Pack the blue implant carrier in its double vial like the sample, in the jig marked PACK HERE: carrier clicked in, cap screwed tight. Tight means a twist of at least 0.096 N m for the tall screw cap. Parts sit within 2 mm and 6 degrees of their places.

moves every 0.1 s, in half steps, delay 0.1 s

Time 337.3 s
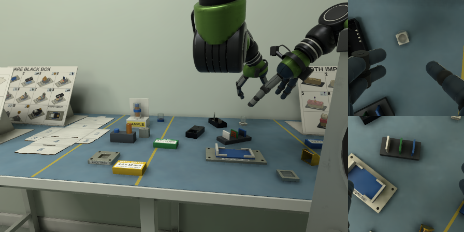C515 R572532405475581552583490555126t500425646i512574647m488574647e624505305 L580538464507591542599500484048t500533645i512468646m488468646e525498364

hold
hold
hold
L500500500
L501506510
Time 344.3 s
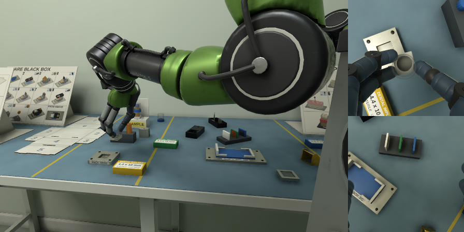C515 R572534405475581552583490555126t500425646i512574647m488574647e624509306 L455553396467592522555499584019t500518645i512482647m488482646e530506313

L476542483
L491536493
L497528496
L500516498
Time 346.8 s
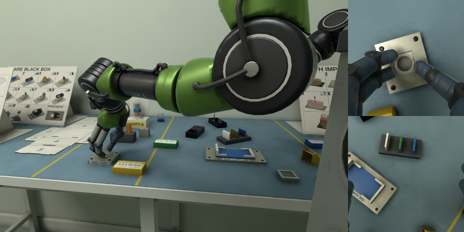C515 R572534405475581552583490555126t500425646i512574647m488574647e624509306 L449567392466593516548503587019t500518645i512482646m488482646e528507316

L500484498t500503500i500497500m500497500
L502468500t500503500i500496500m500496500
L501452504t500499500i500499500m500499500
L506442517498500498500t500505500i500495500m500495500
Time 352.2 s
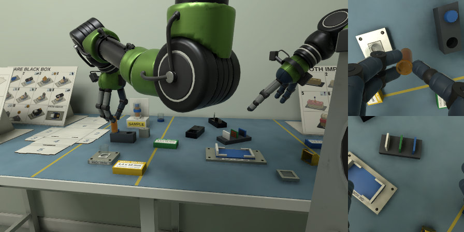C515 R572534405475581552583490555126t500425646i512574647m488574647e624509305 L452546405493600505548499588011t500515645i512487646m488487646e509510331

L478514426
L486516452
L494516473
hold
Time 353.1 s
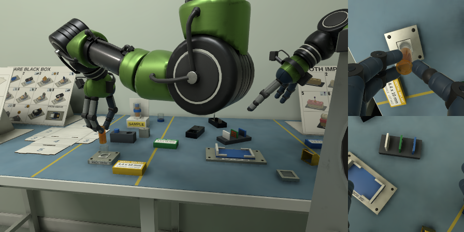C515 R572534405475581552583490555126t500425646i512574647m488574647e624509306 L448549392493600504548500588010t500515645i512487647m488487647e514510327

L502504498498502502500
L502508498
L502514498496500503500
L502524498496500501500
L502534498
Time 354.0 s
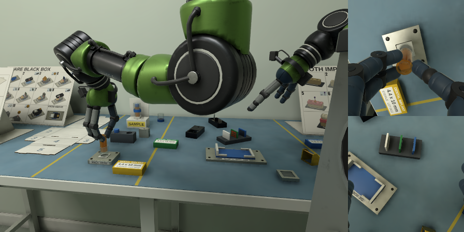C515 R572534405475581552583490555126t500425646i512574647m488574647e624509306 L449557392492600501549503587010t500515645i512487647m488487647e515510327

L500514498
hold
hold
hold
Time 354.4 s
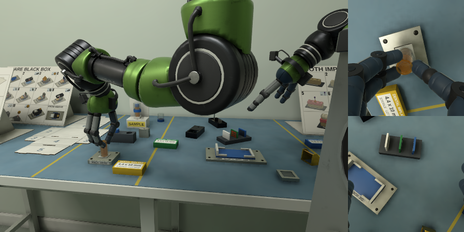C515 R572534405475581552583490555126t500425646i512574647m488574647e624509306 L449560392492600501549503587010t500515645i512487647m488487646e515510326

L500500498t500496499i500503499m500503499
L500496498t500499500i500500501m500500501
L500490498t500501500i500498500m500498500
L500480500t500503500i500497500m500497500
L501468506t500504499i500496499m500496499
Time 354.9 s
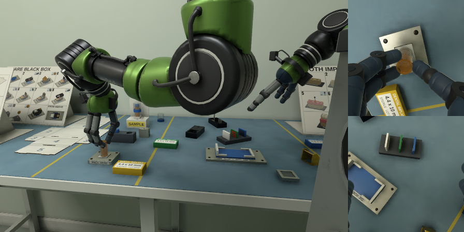C515 R572534405475581552583490555126t500425646i512574647m488574647e624509306 L449560392492600501549503587013t500516646i512486647m488486647e515510327

L502458518t500499500i500501500m500501500
L500458544500500498500t500507500i500492500m500493500
L501466571499500496500t500508500i500491500m500491500
L498480603499500494500
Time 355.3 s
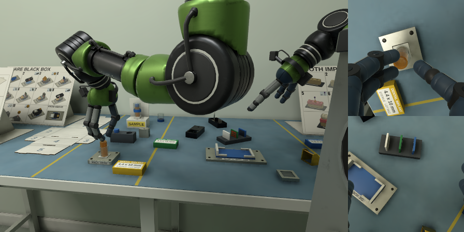C515 R572534405475581552583490555126t500425646i512574647m488574647e624509306 L449555395492600501549503587018t500518645i512483647m488484647e513510328

L499494625499500492500
L500502635499500490500
L500508633
L501512611501500492500
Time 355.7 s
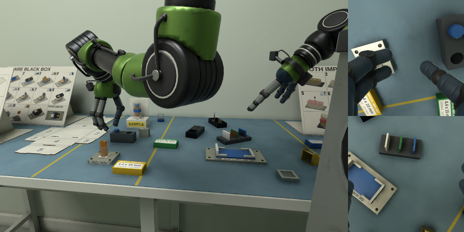C515 R572534405475581552583490555126t500425646i512574647m488574647e624509306 L448553415497600500549502587034t500526645i512475647m488475647e500509341

L500518587
L501518553
L502516529
hold
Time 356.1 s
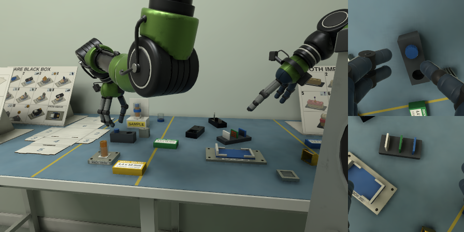C515 R572534406475581552583490555126t500425646i512574647m488574647e624509305 L448556429500600500549501587034t500526645i512475647m488475647e495507347

hold
hold
hold
L500504498t500496500i500505500m500504500
L502508498t500498499i500503499m500502499
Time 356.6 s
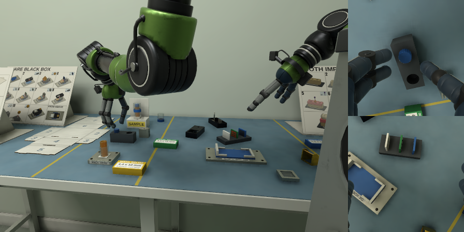C515 R572534405475581552583490555126t500425646i512574647m488574647e624509305 L448557430500600500549500587034t500526645i512475647m488475647e495507348

L502516498500498498500t500493498i500507498m500506499
L502524498t500499500i500502500m500501500
L502526498t500494499i500505499m500504499
L502526498t500500502i500501501m500501501
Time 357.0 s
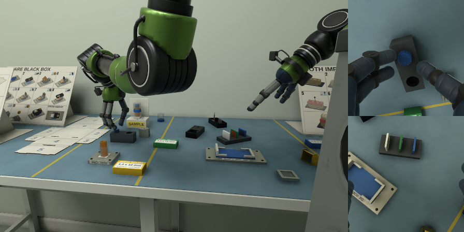C515 R572534405475581552583490555126t500425646i512574647m488574647e624509305 L448559430500600500548500588024t500521644i512480646m488479646e495507348

L502518498t500498501i500504501m500503501
L502510498t500498501i500503501m500503501
Lt500496500i500505500m500505500
Lt500495500i500505500m500505500
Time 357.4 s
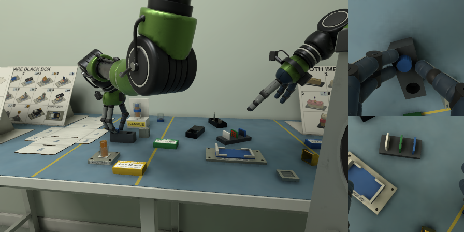C515 R572534405475581552583490555126t500425646i512574647m488574647e624509305 L448563430500600500548500588019t500519645i512483647m488482647e495507348

Lt500495500i500505500m500501500
Lt500501500i500505500m500500499
Lt500497499i500503499m500505498
Lt500491496i500507497m500510497
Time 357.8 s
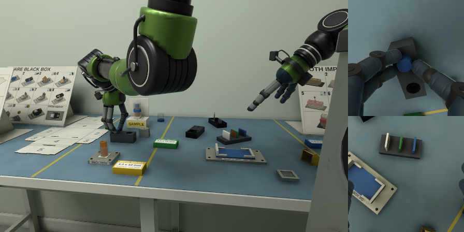C515 R572534405475581552583490555126t500425646i512574647m488574647e624509306 L448563430500600500548500588014t500516646i512486647m488482647e495507348

Lt500484493i500511495m500513496
L500496498i500512495
L500484498i500513495m500509496
L500466498
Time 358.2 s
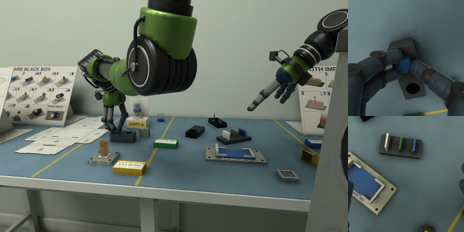C515 R572534405475581552583490555126t500425646i512574647m488574647e624509306 L448563430500600500548500588008t500513644i512487646m488488645e495507348

L503448496
L502436488m500509497
L503432476
L502436452
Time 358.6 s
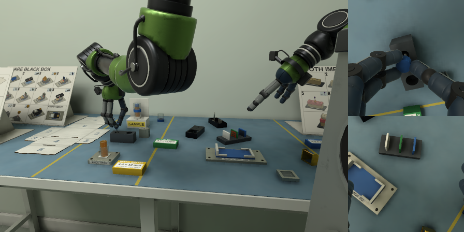C515 R572534405475581552583490555126t500425646i512574647m488574647e624509305 L448557430500600500548499588008t500513644i512487646m488488645e495507348

L502446426
L500460393
L501472371
L503482361
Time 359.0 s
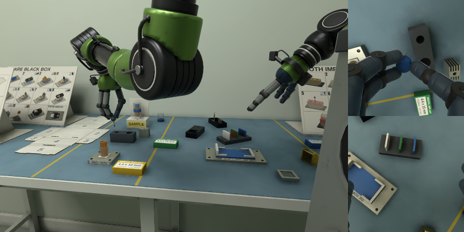C515 R572534405475581552583490555126t500425646i512574647m488574647e624509305 L448548421500600501548499588008t500513644i512487646m488488645e498508343

L502488363
L502498383
L502506409
L502512442
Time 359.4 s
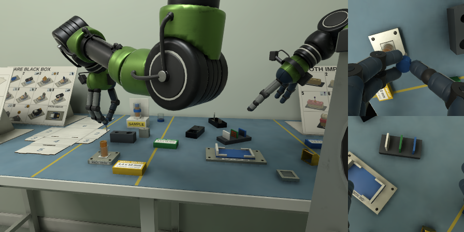C515 R572534405475581552583490555126t500425646i512574647m488574647e624509306 L448545400500600501548499588008t500513644i512487646m488488645e506510333

L502512468
L500510484
hold
hold
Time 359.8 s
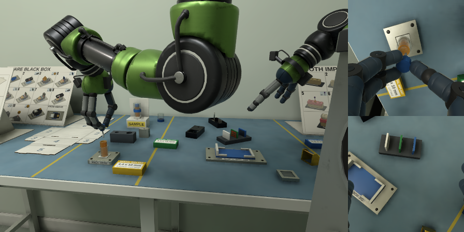C515 R572534405475581552583490555126t500425646i512574647m488574647e624509306 L449547392500600501548499588008t500513644i512487646m488488645e510510330

hold
hold
L502500500496500501500t500488496m500510496
L502500500493500505500
L502504502491500507500
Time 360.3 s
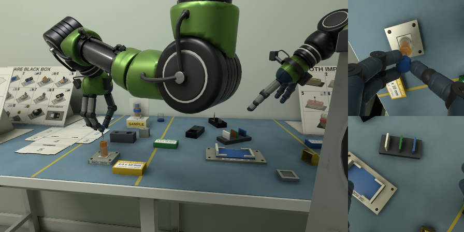C515 R572534405475581552583490555126t500425646i512574647m488574647e624509306 L449548392500600500548500588008t500513644i512487646m488488645e510510330

L502506502489500507500
L502512500
L502518500
L502524498
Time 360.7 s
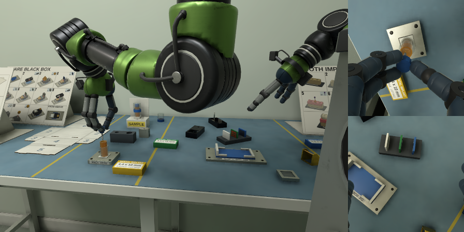C515 R572534405475581552583490555126t500425646i512574647m488574647e624509306 L449549393497600494548506588008t500513645i512487646m488488645e510510330

L502530498
L502530498
L500528498
L501530496
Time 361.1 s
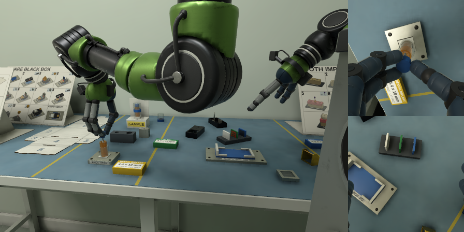C515 R572534405475581552583490555126t500425646i512574647m488574647e624509306 L449553393497600494548507588008t500513645i512487646m488488645e510510330

L501528496
L501528496
L501528496
L501526496t500487494i500511496m500508497
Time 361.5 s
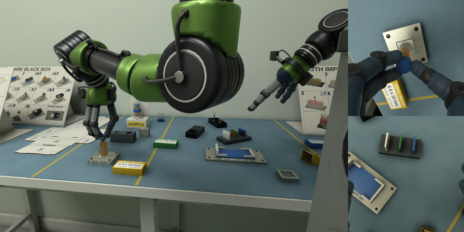C515 R572534405475581552583490555126t500425646i512574647m488574647e624509306 L449556393497600494548507588007t500513644i512488646m488489645e510510330

hold
hold
hold
hold
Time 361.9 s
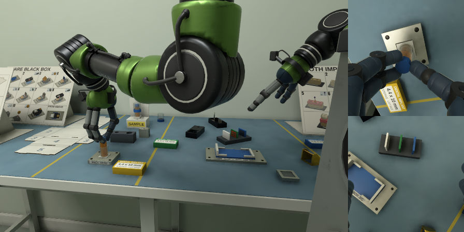C515 R572534405475581552583490555126t500425646i512574647m488574647e624509306 L449558393497600494548507588007t500512644i512487646m488488645e511510329

L500502498t500491497i500509497m500507498
L500494498t500497499i500503499m500503499
L500486498t500501500i500499500m500499500
L500480498t500502500i500498500m500498500
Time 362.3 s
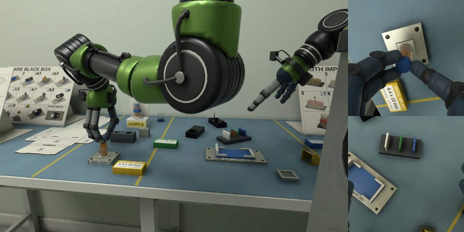C515 R572534405475581552583490555126t500425646i512574647m488574647e624509306 L449557393497600494548507587009t500513644i512486646m488487645e511510329

L504468503t500503500i500497500m500497500
L513460510502500502500t500499500i500501500m500500499
L529458528503498504500t500504500i500495500m500495500
L546464547505496509500t500514501i500487500m500486501
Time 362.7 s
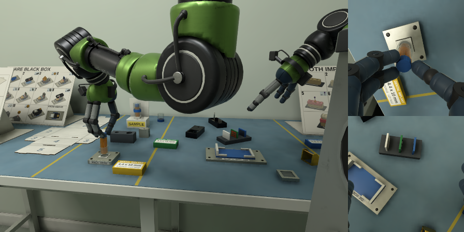C515 R572534405475581552583490555126t500425646i512574647m488574647e624509306 L450553394497600494548507588013t500515644i512484646m488485645e510510330

L565478571507496511500t500520501i500483500m500482501
L581490588508494513500t500515501i500486500
L591500601510494513500t500508500
L593504607512494516500m500496500
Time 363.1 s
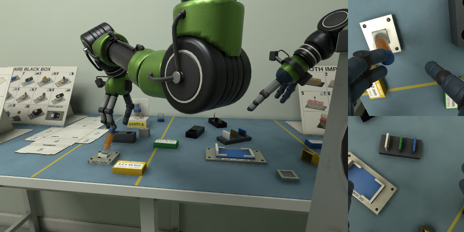C515 R572534405475581552583490555126t500425646i512574647m488574647e624509306 L459549405491599497545507589047t500533645i512468646m488469646e512510328

L586504610512494516500
L575506615512494516500
L566506622512494516500
L561506629512494516500
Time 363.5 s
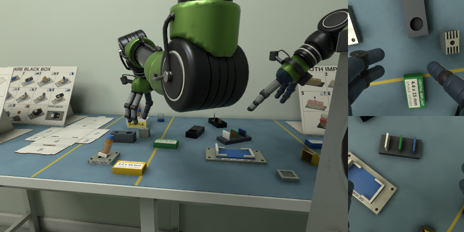C515 R572534405475581552583490555126t500425646i512574647m488574647e624509306 L472550423482598501541507591051t500535645i512466646m488466646e511510329

L559506635512494516500
L556506639512492516500
L554506636512492516500
L551504632512494516500
